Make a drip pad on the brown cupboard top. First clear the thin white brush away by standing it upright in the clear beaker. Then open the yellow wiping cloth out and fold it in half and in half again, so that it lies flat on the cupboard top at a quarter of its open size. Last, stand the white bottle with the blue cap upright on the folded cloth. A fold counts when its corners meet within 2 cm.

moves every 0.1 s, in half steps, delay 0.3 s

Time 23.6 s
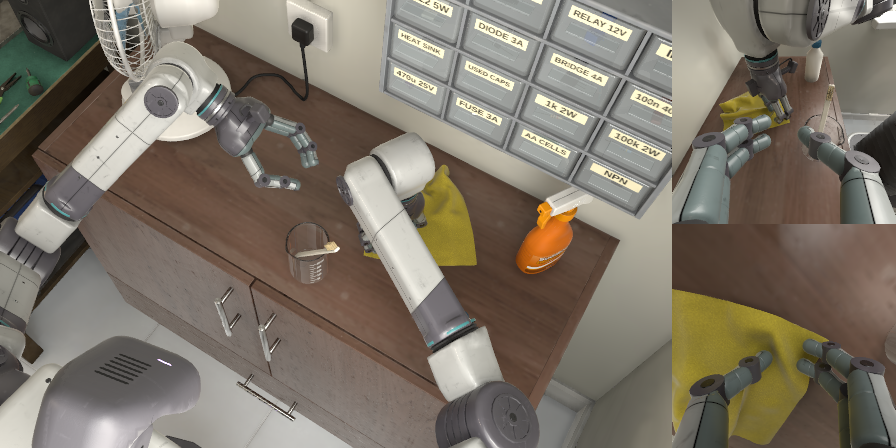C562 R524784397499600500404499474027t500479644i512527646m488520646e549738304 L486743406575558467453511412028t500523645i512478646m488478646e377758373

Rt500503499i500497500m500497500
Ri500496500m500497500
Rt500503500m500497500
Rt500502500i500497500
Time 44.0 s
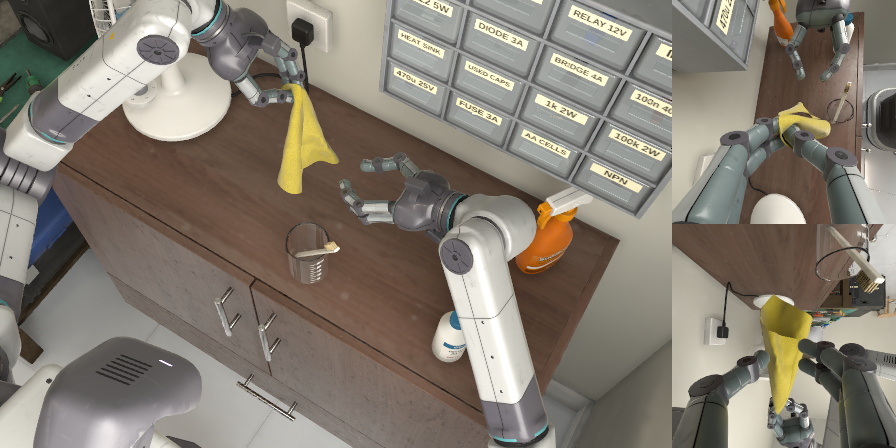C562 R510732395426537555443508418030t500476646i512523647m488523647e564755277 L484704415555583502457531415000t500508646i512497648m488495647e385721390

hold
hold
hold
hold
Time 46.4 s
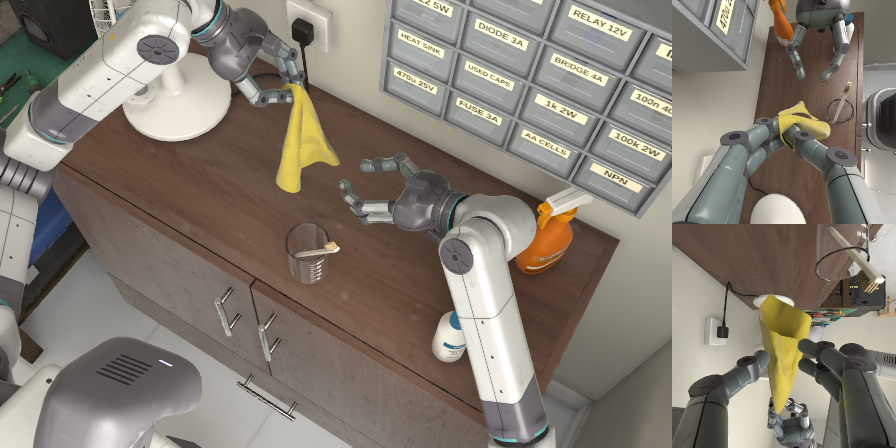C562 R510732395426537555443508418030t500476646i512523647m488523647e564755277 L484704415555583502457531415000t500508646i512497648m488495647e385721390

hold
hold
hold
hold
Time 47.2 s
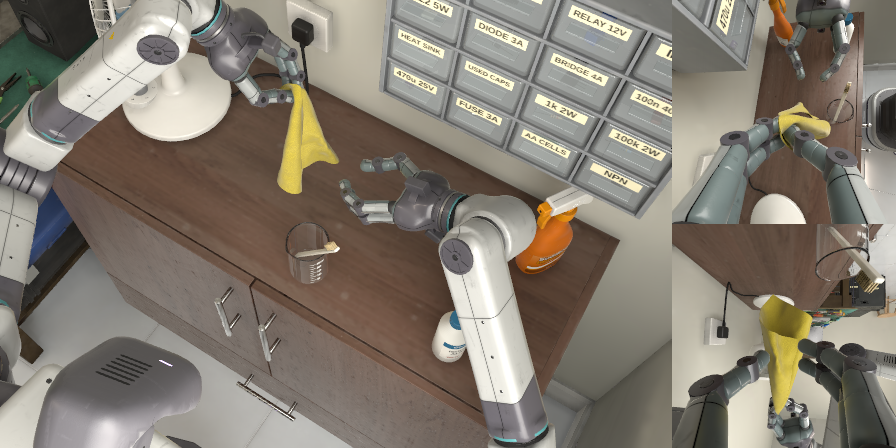C562 R510732395426537555443508418030t500476646i512523647m488523647e564755277 L484704415555583502457531415000t500508646i512497648m488495647e385721390

hold
hold
hold
hold
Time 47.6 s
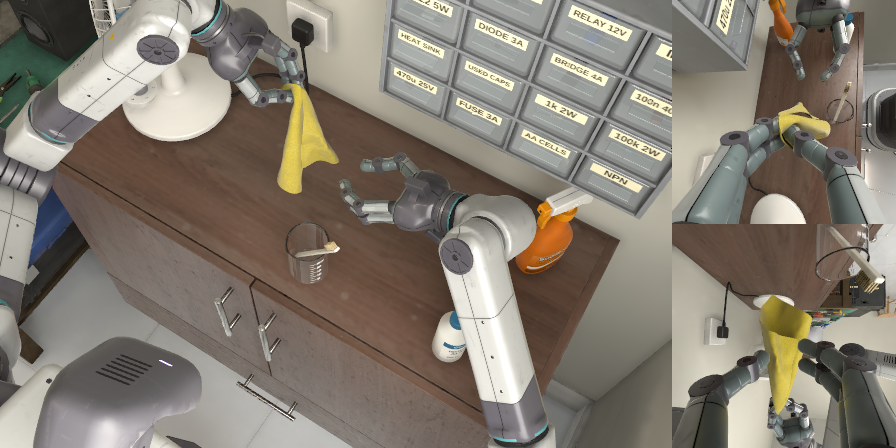C562 R510732395426537555443508418030t500476646i512523647m488523647e564755277 L484704415555583502457531415000t500508646i512497648m488495647e385721390

hold
hold
hold
hold
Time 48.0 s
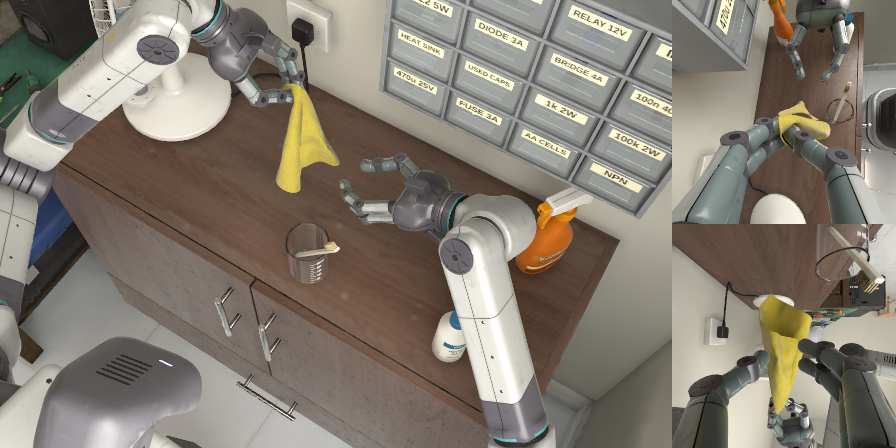C562 R510732395426537555443508418030t500476646i512523647m488523647e564755277 L484704415555583502457531415000t500508646i512497648m488495647e385721390

hold
hold
hold
hold
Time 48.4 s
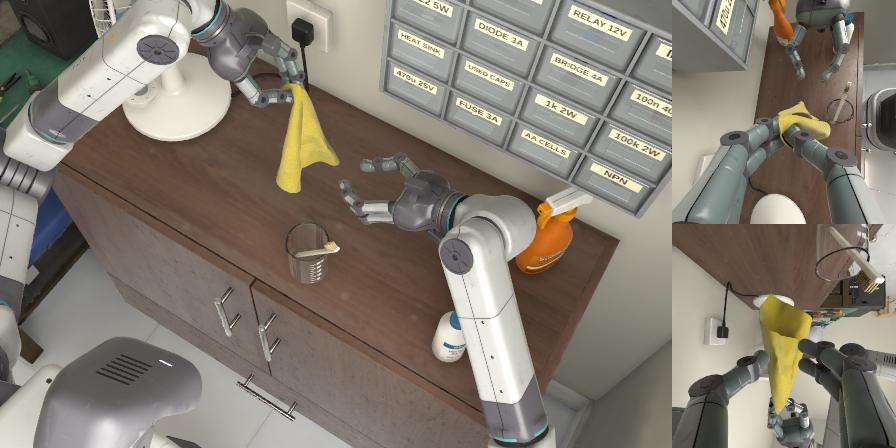C562 R510732395426537555443508418030t500476646i512523647m488523647e564755277 L484704415555583502457531415000t500508646i512497648m488495647e385721390

hold
hold
hold
hold
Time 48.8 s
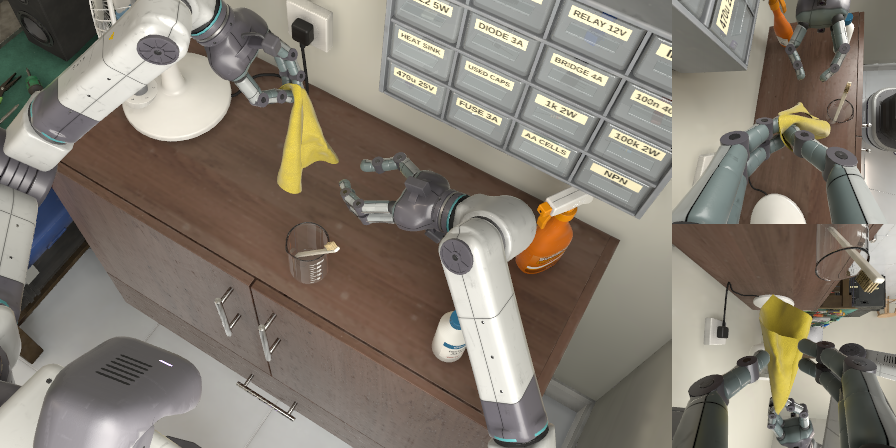C562 R510732395426537555443508418030t500476646i512523647m488523647e564755277 L484704415555583502457531415000t500508646i512497648m488495647e385721390

hold
hold
hold
hold
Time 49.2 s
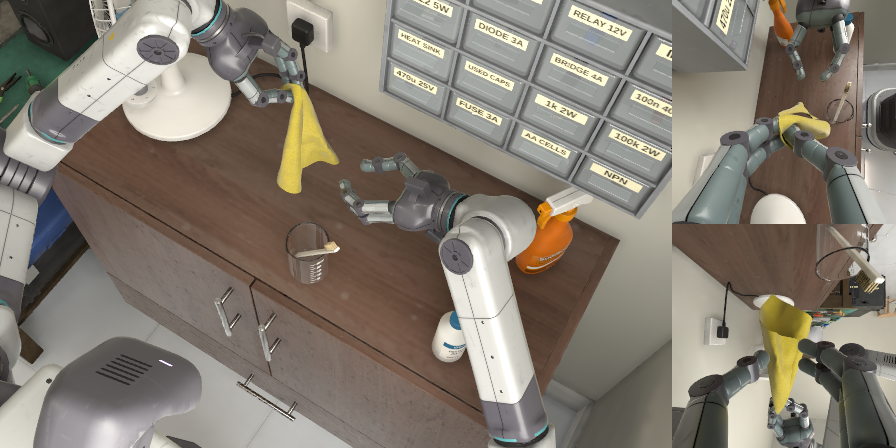C562 R510732395426537555443508418030t500476646i512523647m488523647e564755277 L484704415555583502457531415000t500508646i512497648m488495647e385721390

hold
hold
hold
hold
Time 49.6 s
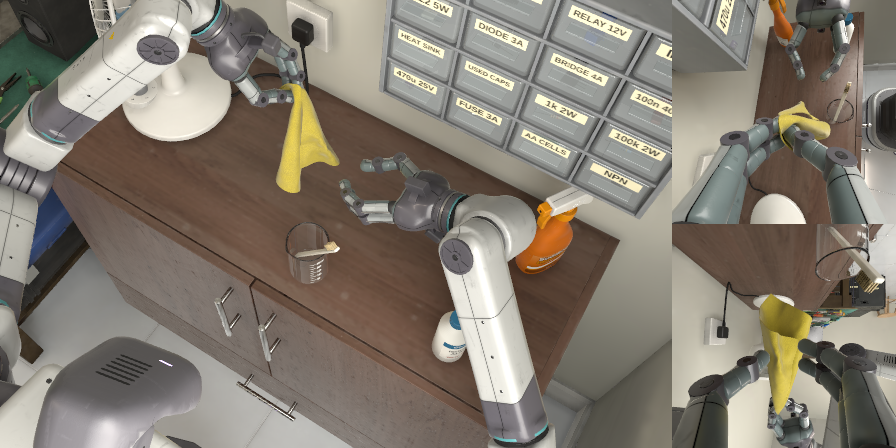C562 R510732395426537555443508418030t500476646i512523647m488523647e564755277 L484704415555583502457531415000t500508646i512497648m488495647e385721390

hold
hold
L497496497500494506500e500482503
L495496496498486514500e496462505
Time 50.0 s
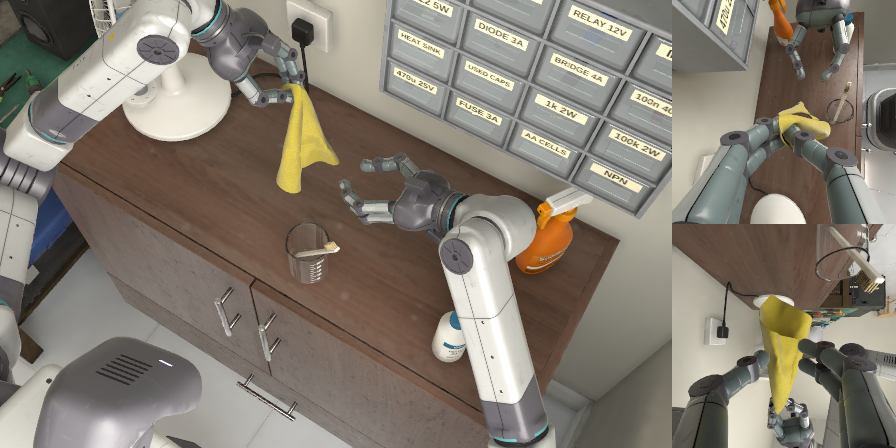C562 R510732395426537555443508418030t500476646i512523647m488523647e564755277 L484704415555583502457531415000t500508646i512497648m488495647e385721390

L493494496496478520500e498444506
L491494498493472526500e503434505
L491494498493470529500e510428504
L491496498492468530500e517428502
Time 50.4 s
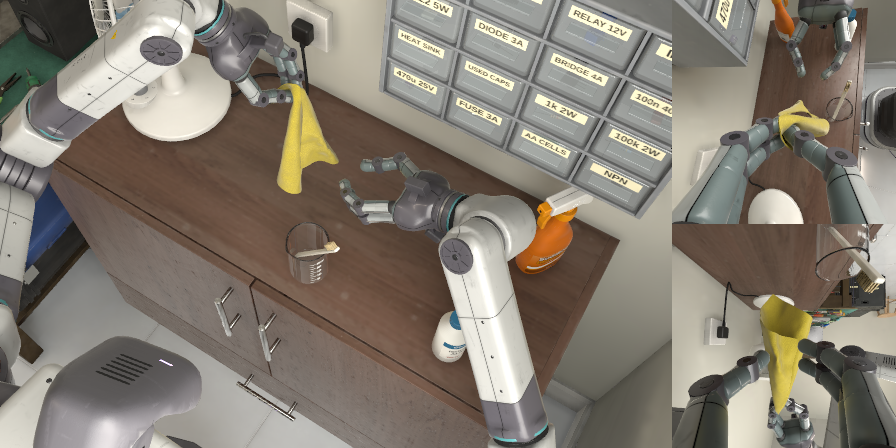C562 R510732395426537555443508418030t500476646i512523647m488523647e564755277 L483704415550587505461528412000t500508646i512497648m488495647e384714390

L490496496492468530500e523428498
L489496498492468530500e525430495
L489494498492466533500e531430492
L490496499492466533500e538436490
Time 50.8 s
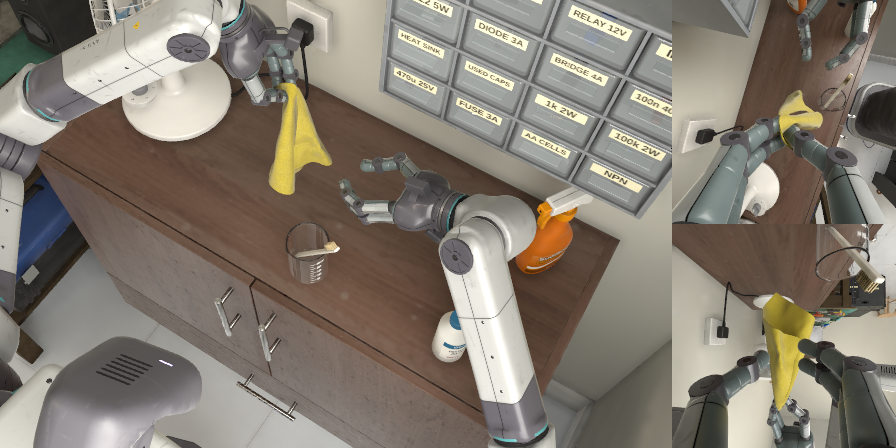C562 R510732395426537555443508418030t500476646i512523647m488523647e564755277 L481704415529595509477516404000t500508646i512497648m488495647e386700391

L491496498492468530500e540434487
L490494499492468530500e539434483
Re497500503 L489498498492468530500e544438480
L490498499492468530500e549430474
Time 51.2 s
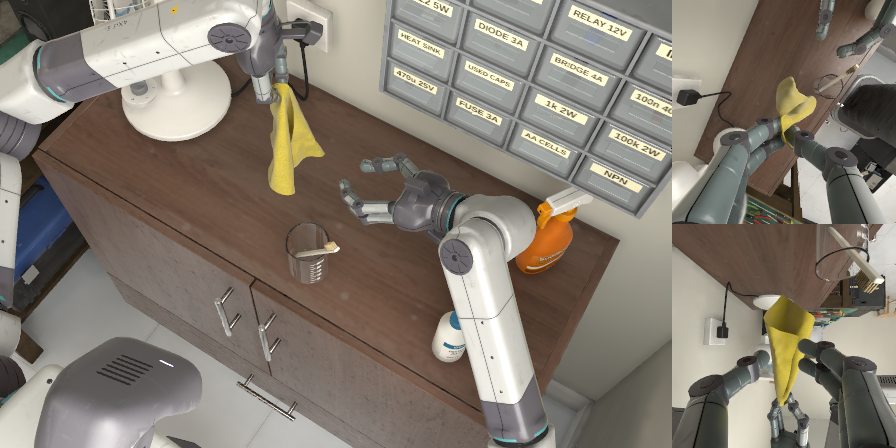C562 R510732395426537555443508418030t500476646i512523647m488523647e564755277 L478704415504600507498507400000t500508646i512497648m488495647e391685388

L490500499492468533500e554422462
L489496501492468530500e561424458
L490498499493470529500e569434454
L492496501495474524500e573444452
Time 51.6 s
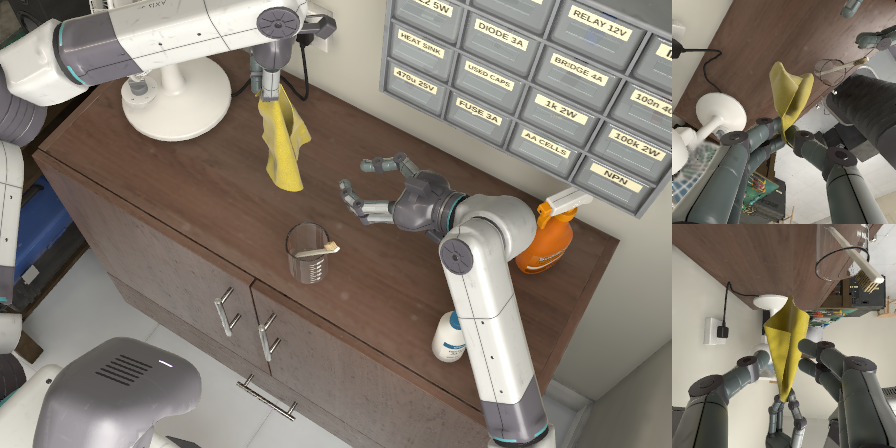C562 R510732395426537555443508418030t500476646i512523647m488523647e564755277 L475705415481598498520502402000t500508646i512497648m488495647e400670382

L492496501496480520500e567460457
L493496499497486513500e552478471
L494496498499492507500
hold
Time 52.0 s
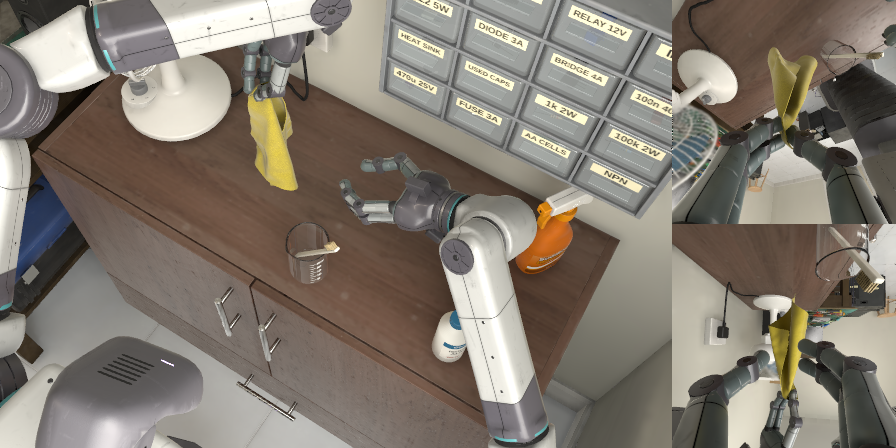C562 R510732395426537555443508418030t500476646i512523647m488523647e564755278 L473704416463592488539503408000t500508646i512497648m488495647e412657373

hold
L498500499
hold
hold
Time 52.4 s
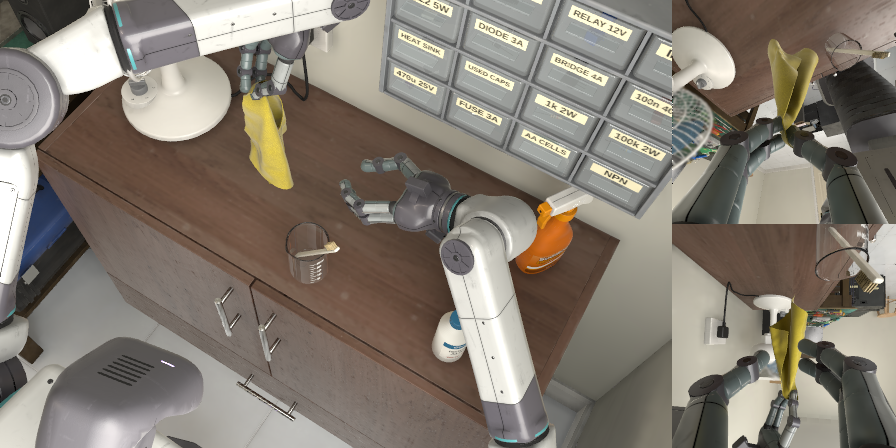C562 R510732395426537555443508418030t500476646i512523647m488523647e564755277 L472704416460590485544505410000t500508646i512497648m488495647e415656371

hold
hold
hold
hold
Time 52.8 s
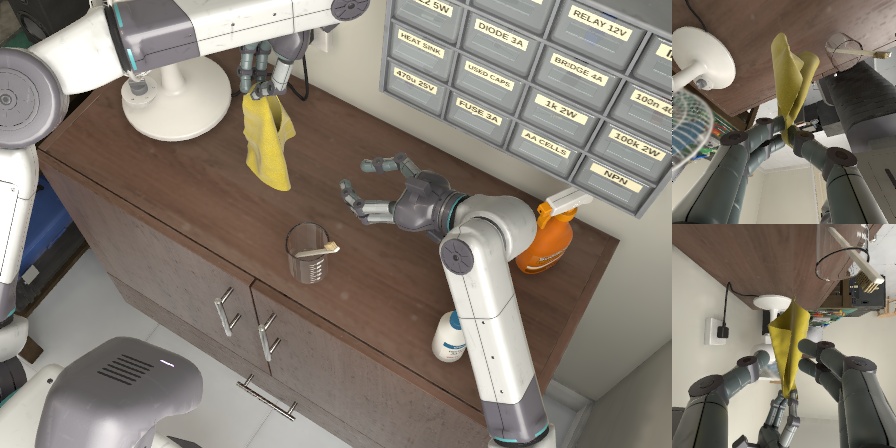C562 R510732395426537555443508418030t500476646i512523647m488523647e564755277 L472704416460590485544505410000t500508646i512497648m488495647e415656371

hold
hold
hold
hold
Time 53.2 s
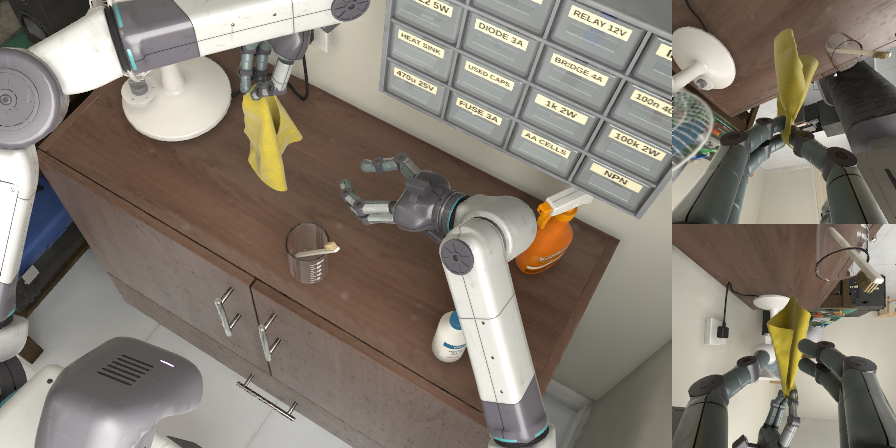C562 R510732395426537555443508418030t500476646i512523647m488523647e564755277 L472704416460590485544505410000t500508646i512497648m488495647e415656371

hold
hold
hold
hold
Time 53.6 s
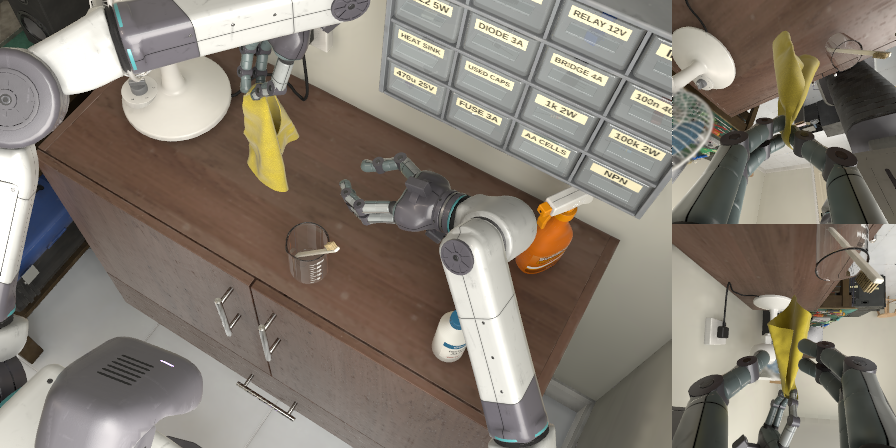C562 R510732395426537555443508418030t500476646i512523647m488523647e564755277 L472704416460590485544505410000t500508646i512497648m488495647e415656371

hold
hold
hold
hold
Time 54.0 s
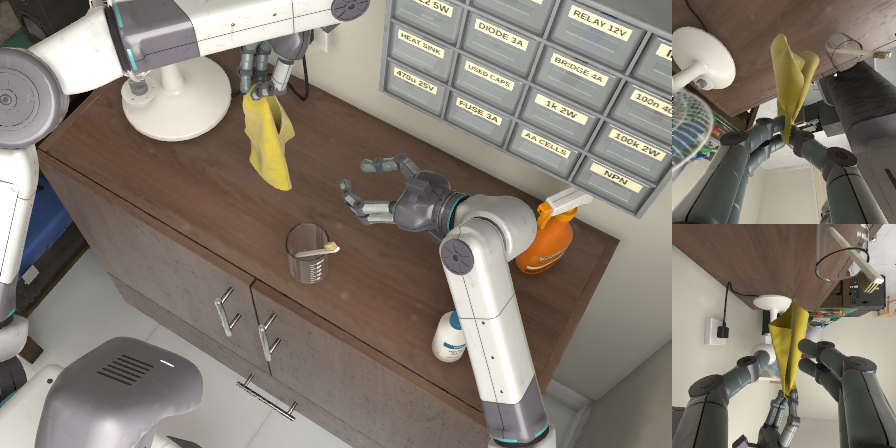C562 R510732395426537555443508418030t500476646i512523647m488523647e564755277 L472704416460590485544505410000t500508646i512497648m488495647e415656371

hold
hold
hold
hold
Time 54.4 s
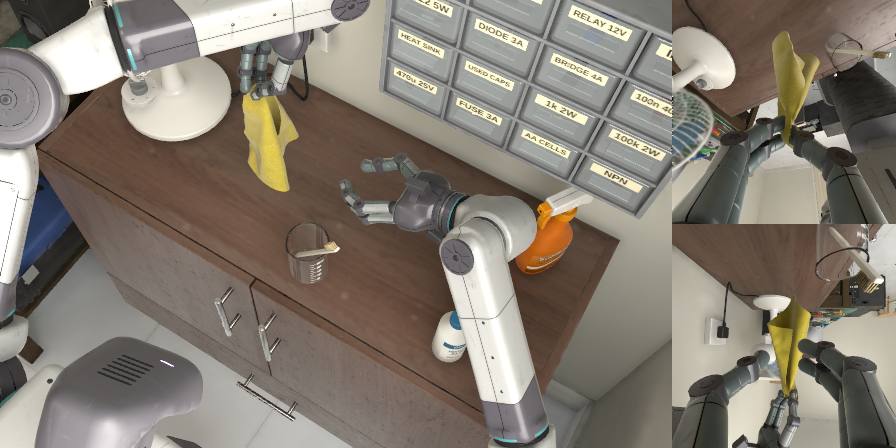C562 R510732395426537555443508418030t500476646i512523647m488523647e564755277 L472704416460590485544505410000t500508646i512497648m488495647e415656371

hold
hold
hold
hold
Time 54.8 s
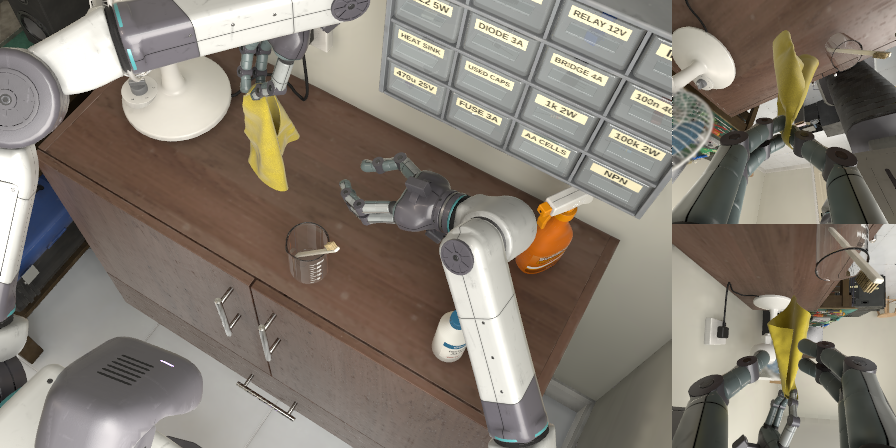C562 R510732395426537555443508418030t500476646i512523647m488523647e564755277 L472704416460590485544505410000t500508646i512497648m488495647e415656371

hold
hold
hold
hold
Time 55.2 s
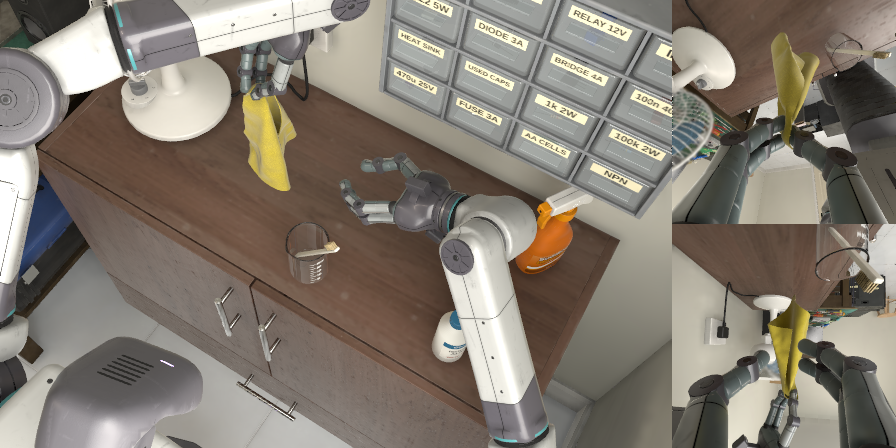C562 R510732395426537555443508418030t500476646i512523647m488523647e564755277 L472704416460590485544505410000t500508646i512497648m488495647e415656371

hold
hold
hold
hold
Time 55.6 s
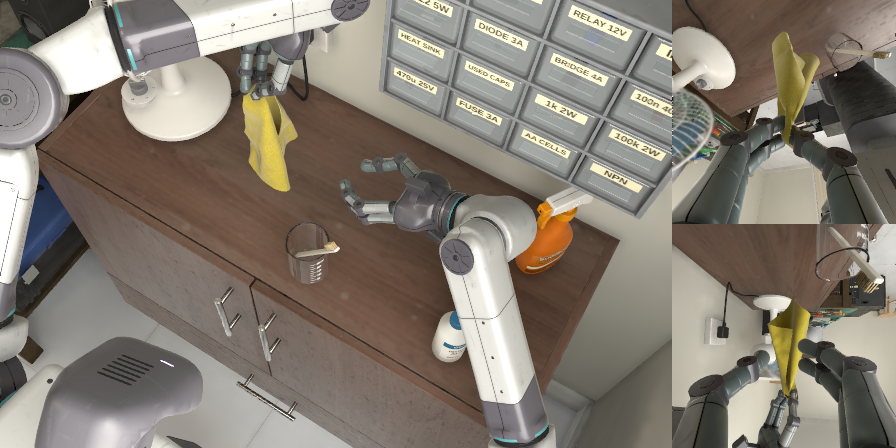C562 R510732395426537555443508418030t500476646i512523647m488523647e564755277 L472704416460590485544505410000t500508646i512497648m488495647e415656371

hold
hold
hold
hold
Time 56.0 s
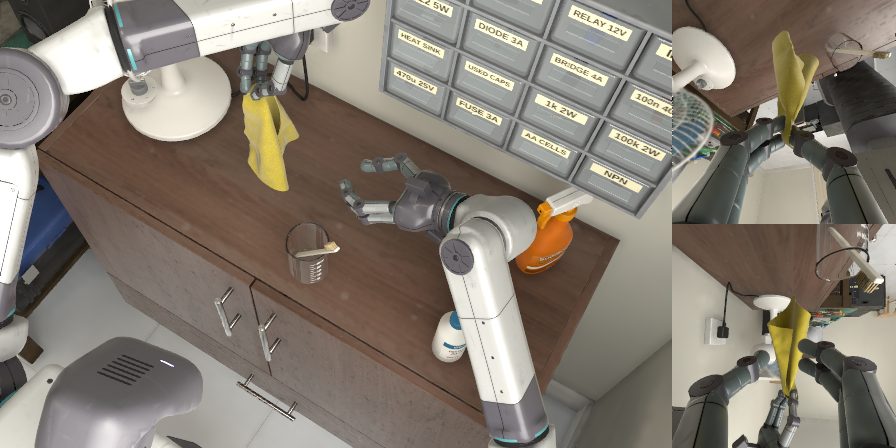C562 R510732395426537555443508418030t500476646i512523647m488523647e564755277 L472704416460590485544505410000t500508646i512497648m488495647e415656371

hold
hold
hold
hold
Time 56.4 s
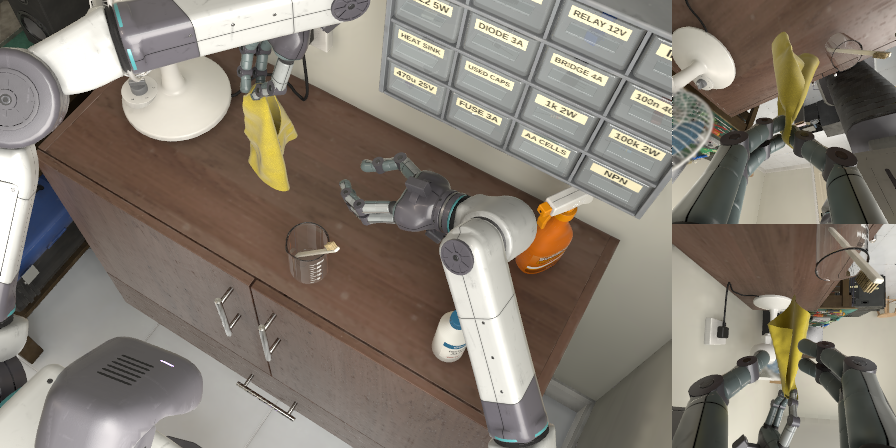C562 R510732395426537555443508418030t500476646i512523647m488523647e564755277 L472704416460590485544505410000t500508646i512497648m488495647e415656371

hold
hold
hold
hold
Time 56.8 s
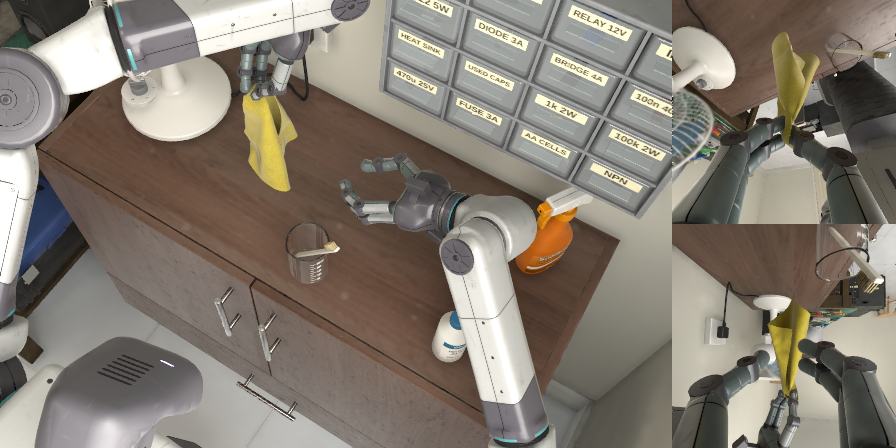C562 R510732395426537555443508418030t500476646i512523647m488523647e564755277 L472704416460590485544505410000t500508646i512497648m488495647e415656371

hold
hold
hold
hold
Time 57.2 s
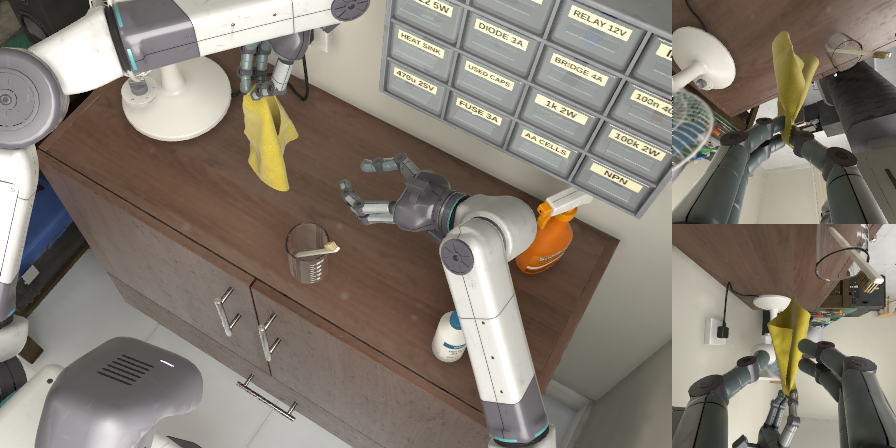C562 R510732395426537555443508418030t500476646i512523647m488523647e564755277 L472704416460590485544505410000t500508646i512497648m488495647e415656371

hold
hold
hold
hold
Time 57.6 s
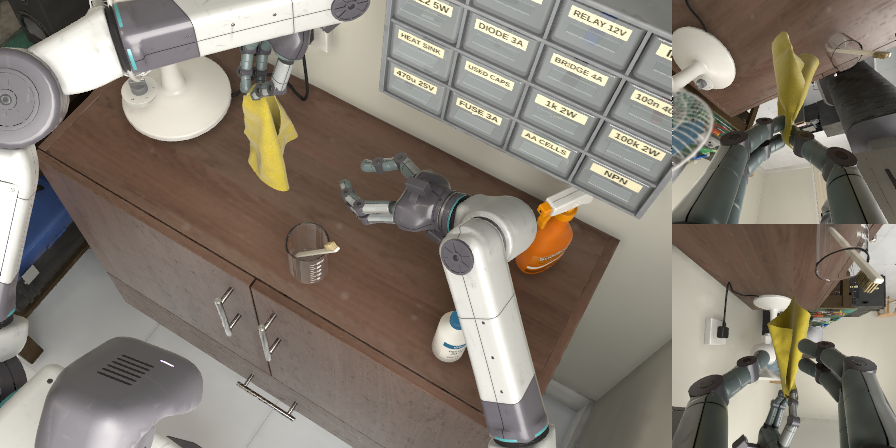C562 R510732395426537555443508418030t500476646i512523647m488523647e564755277 L472704416460590485544505410000t500508646i512497648m488495647e415656371

hold
hold
hold
hold
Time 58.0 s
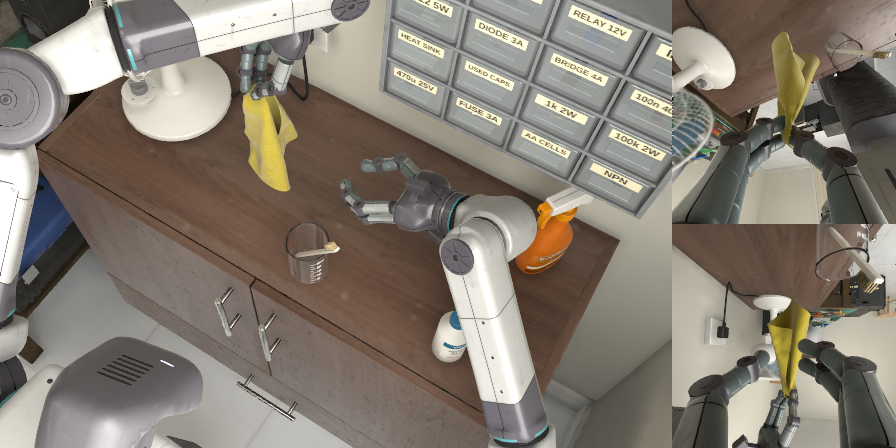C562 R510732395426537555443508418030t500476646i512523647m488523647e564755277 L472704416460590485544505410000t500508646i512497648m488495647e415656371

hold
hold
hold
hold
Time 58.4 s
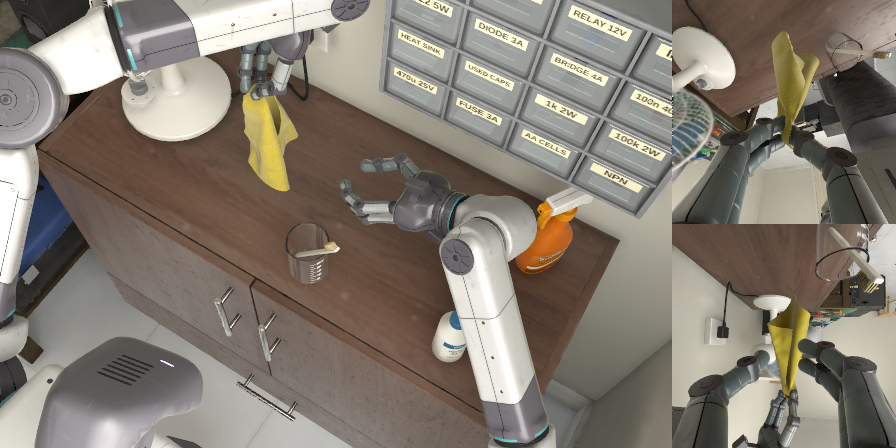C562 R510732395426537555443508418030t500476646i512523647m488523647e564755277 L472704416460590485544505410000t500508646i512497648m488495647e415656371

hold
hold
hold
hold
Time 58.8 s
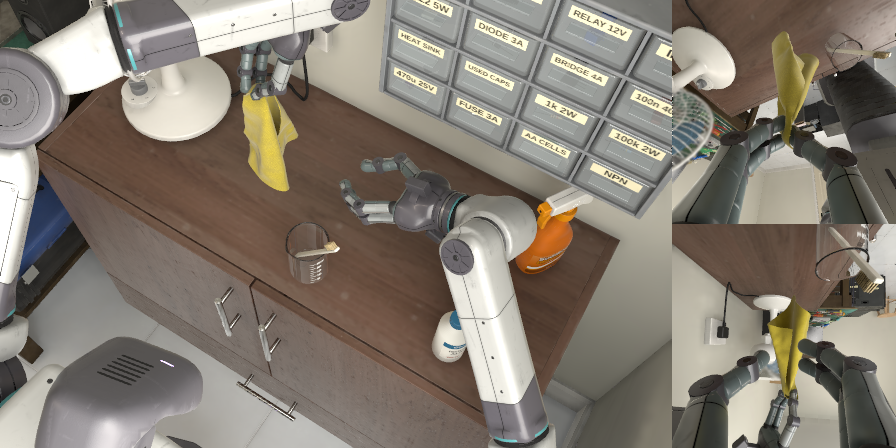C562 R510732395426537555443508418030t500476646i512523647m488523647e564755277 L472704416460590485544505410000t500508646i512497648m488495647e415656371

hold
hold
hold
hold
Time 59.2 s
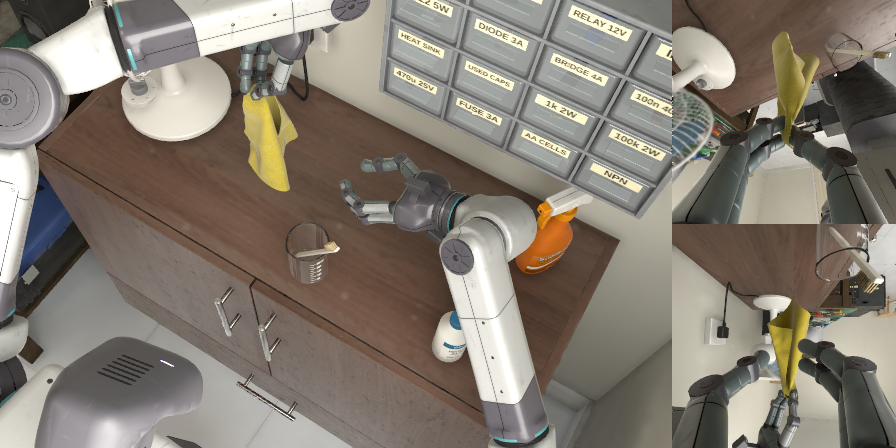C562 R510732395426537555443508418030t500476646i512523647m488523647e564755277 L472704416460590485544505410000t500508646i512497648m488495647e415656371

hold
hold
hold
hold
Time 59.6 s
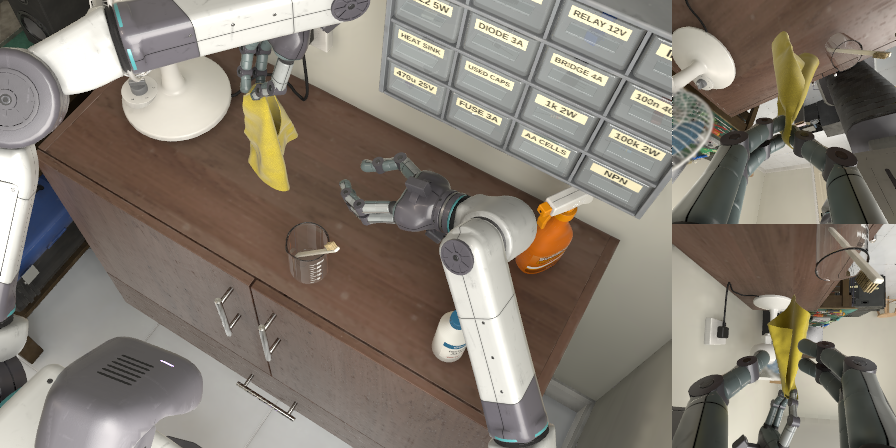C562 R510732395426537555443508418030t500476646i512523647m488523647e564755277 L472704416460590485544505410000t500508646i512497648m488495647e415656371

hold
hold
hold
hold
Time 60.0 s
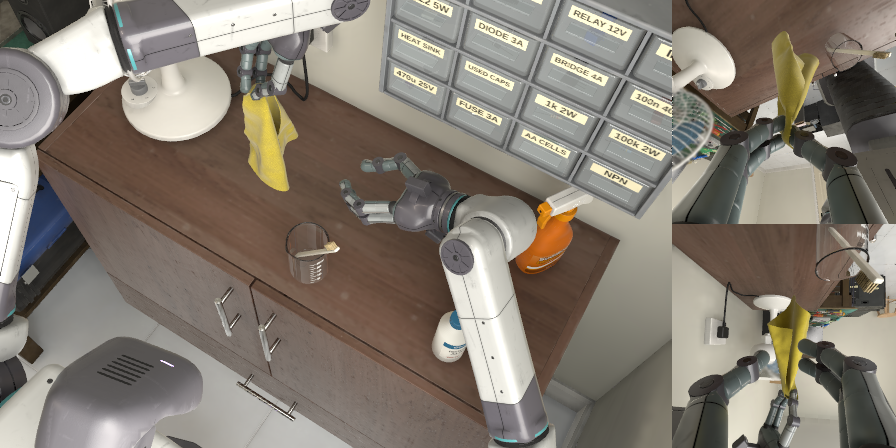C562 R510732395426537555443508418030t500476646i512523647m488523647e564755277 L472704416460590485544505410000t500508646i512497648m488495647e415656371

hold
hold
hold
hold
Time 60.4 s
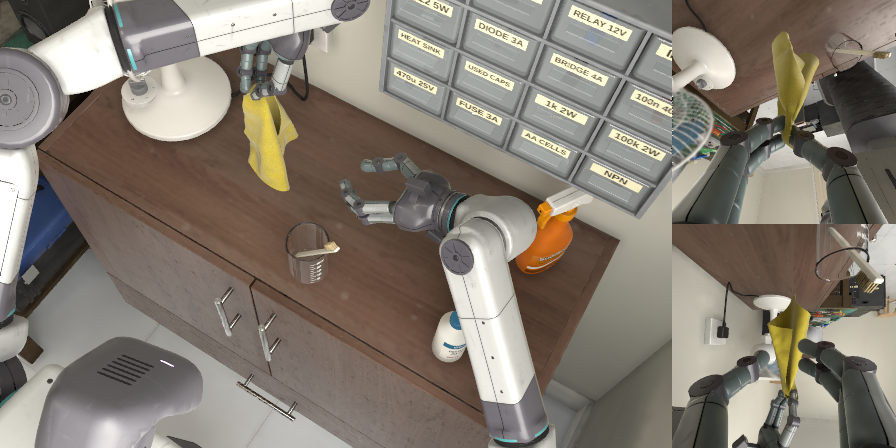C562 R510732395426537555443508418030t500476646i512523647m488523647e564755277 L472704416460590485544505410000t500508646i512497648m488495647e415656371

hold
hold
hold
hold
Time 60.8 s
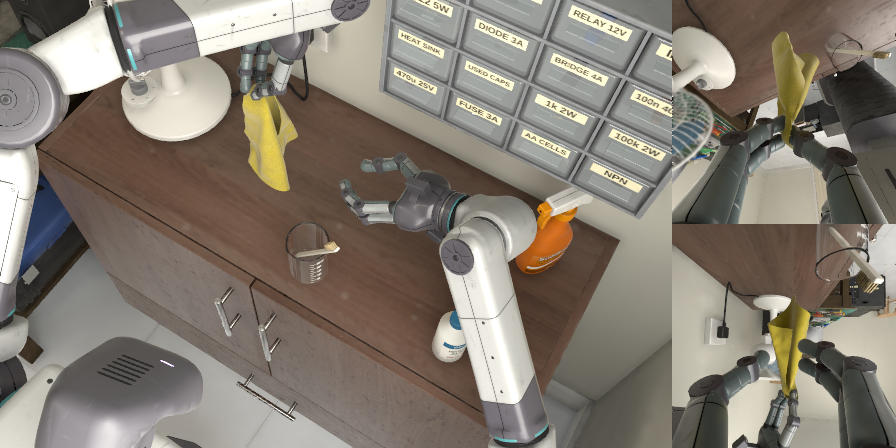C562 R510732395426537555443508418030t500476646i512523647m488523647e564755277 L472704416460590485544505410000t500508646i512497648m488495647e415656371

hold
hold
hold
hold
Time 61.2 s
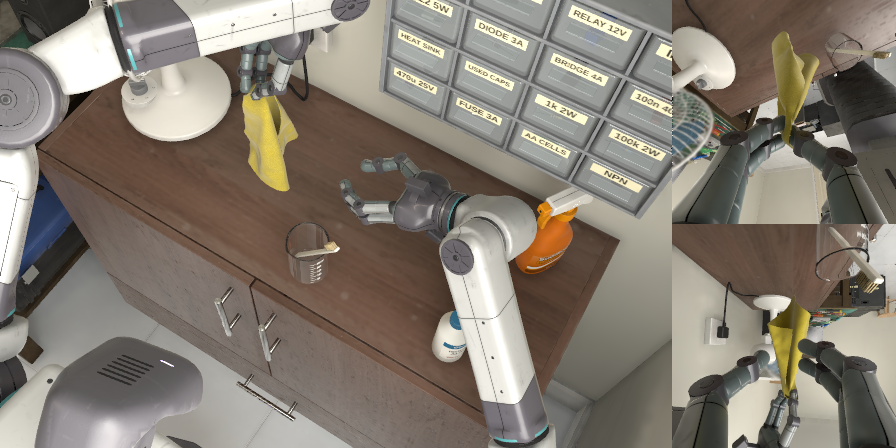C562 R510732395426537555443508418030t500476646i512523647m488523647e564755277 L472704416460590485544505410000t500508646i512497648m488495647e415656371

hold
hold
hold
hold
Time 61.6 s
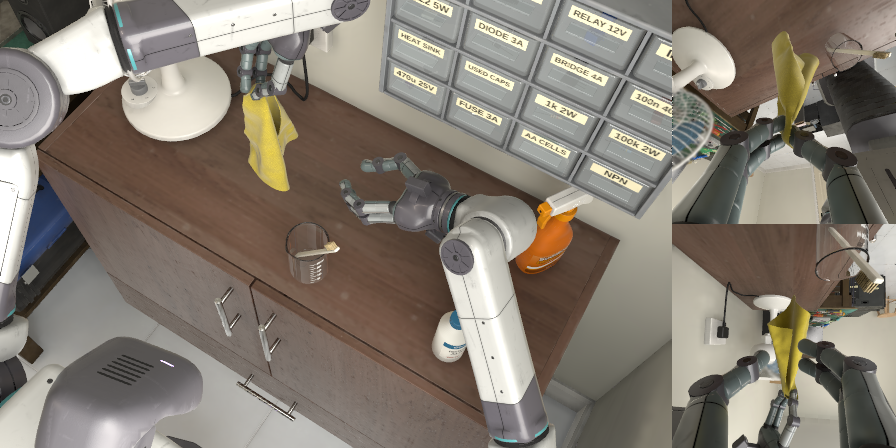C562 R510732395426537555443508418030t500476646i512523647m488523647e564755277 L472704416460590485544505410000t500508646i512497648m488495647e415656371

hold
hold
hold
hold
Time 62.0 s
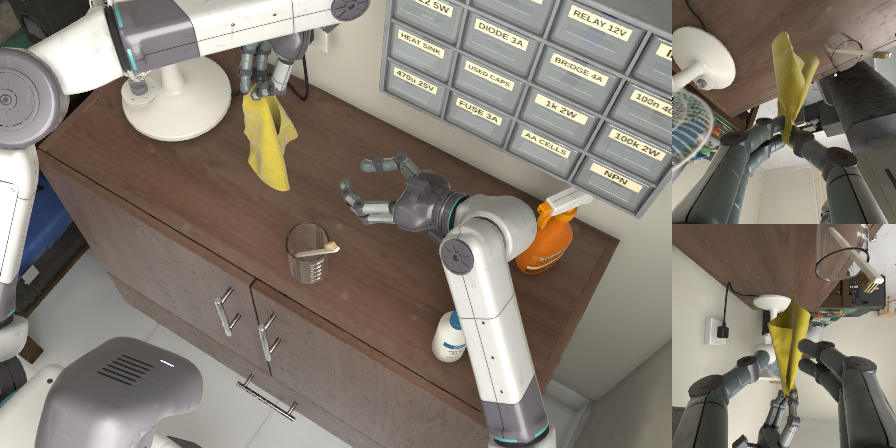C562 R510732395426537555443508418030t500476646i512523647m488523647e564755277 L472704416460590485544505410000t500508646i512497648m488495647e415656371

hold
hold
hold
hold
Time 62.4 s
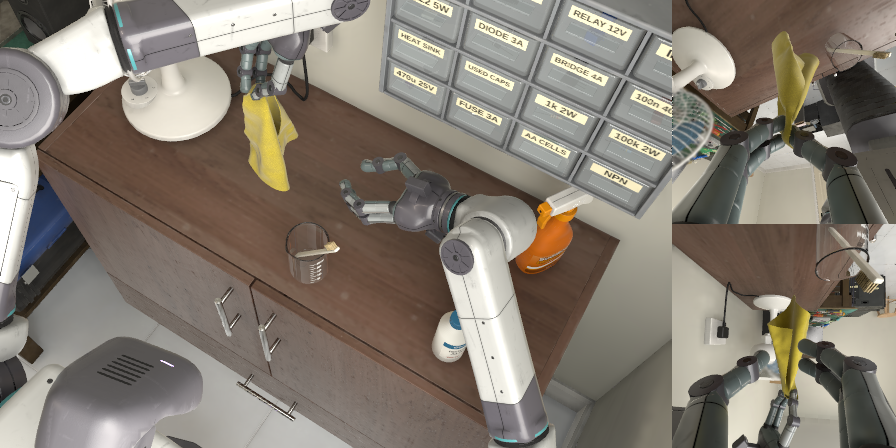C562 R510732395426537555443508418030t500476646i512523647m488523647e564755277 L472704416460590485544505410000t500508646i512497648m488495647e415656371

hold
hold
hold
hold
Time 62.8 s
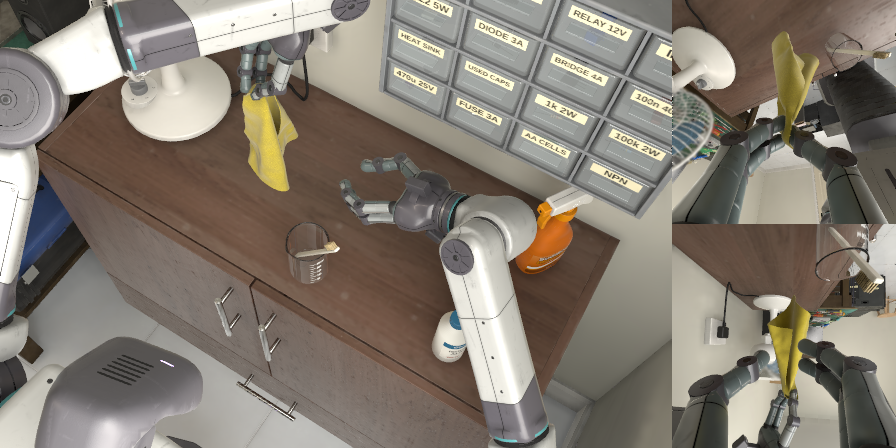C562 R510732395426537555443508418030t500476646i512523647m488523647e564755277 L472704416460590485544505410000t500508646i512497648m488495647e415656371

hold
hold
L497496497500508497500
L495496496500518494500
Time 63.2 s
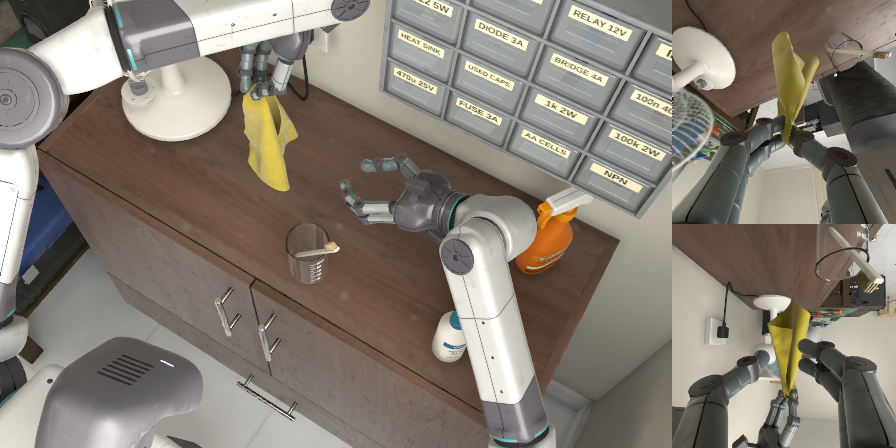C562 R510732395426537555443508418030t500476646i512523647m488523647e564755277 L472704416460590485544505410000t500508646i512497648m488495647e415656371

L495496493498530490500
L494496492498538487500e475494502
L491496492496548483500e463494503
L489494491496556480500e449498506
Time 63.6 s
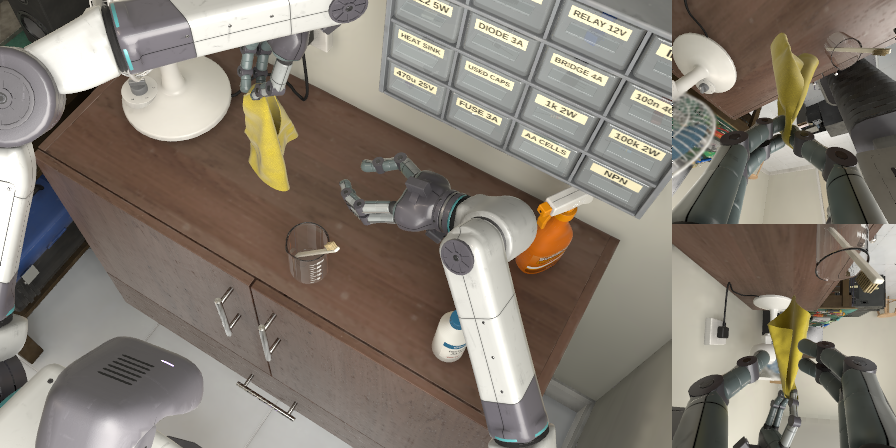C562 R510732395426537555443508418030t500476646i512523647m488523647e564755277 L472704416461591487538504408000t500508646i512497648m488495647e413655371

L489496491496562480500e445504511
L489496491497564479500e443508511
L489498491496564478500e441514513
L489496491494564479500e444518512
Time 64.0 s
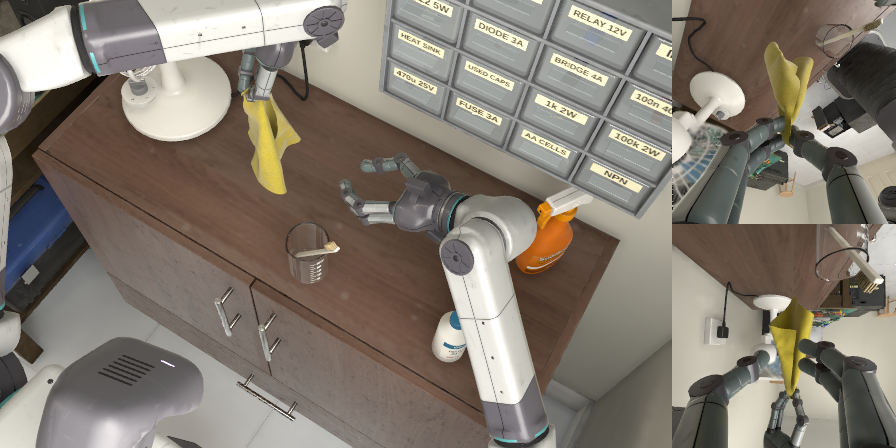C562 R510732395426537555443508418030t500476646i512523647m488523647e564755277 L471704414470595498500498400000t500508646i512497648m488495647e400653372

L491494492494564479500
L491496492494564479500
L491498492494564479500
L490496494494564479500e454530510
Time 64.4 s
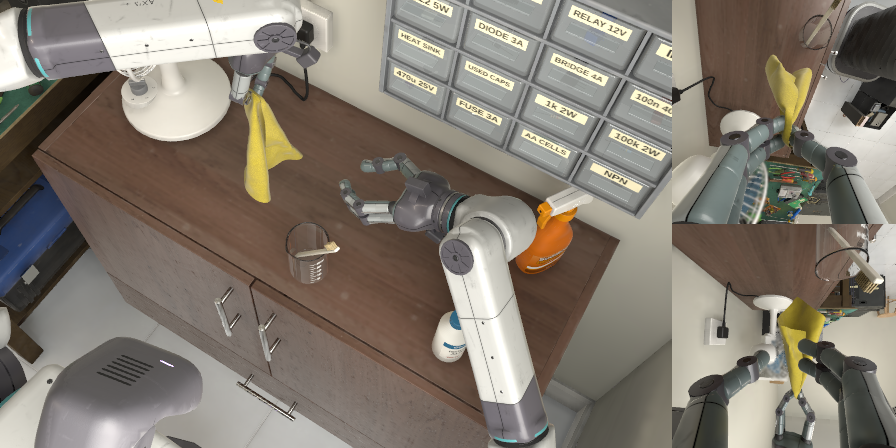C562 R510732395426537555443508418030t500476646i512523647m488523647e564755277 L470704413486599506454499411000t500508646i512497648m488495647e386656374

L490498494490566481500e465528509
L491496492486566485500
L492496493481566489500
L494496495478564492500
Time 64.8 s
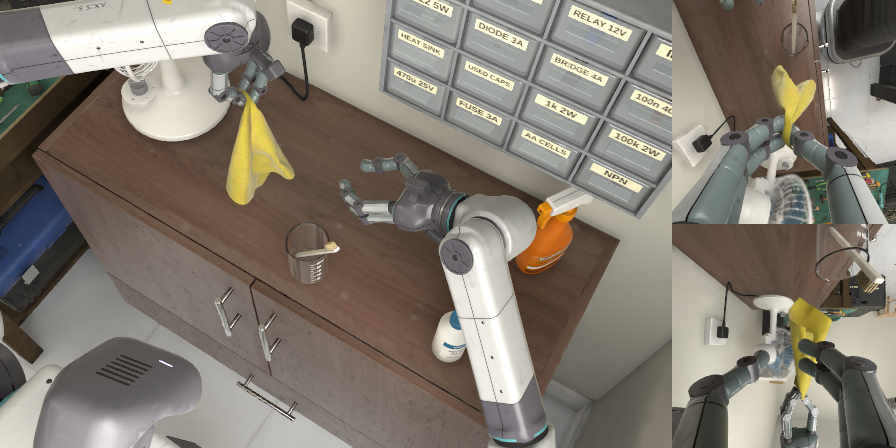C562 R510732395426537555443508418030t500476646i512523647m488523647e564755278 L468704412504600504419505441000t500508646i512498648m488495647e376663376

R500498497 L494498495477564493500e522520517
L494498495477566493500e531516516
L495496493477564493500e534520516
L495498493477564493500e542520518
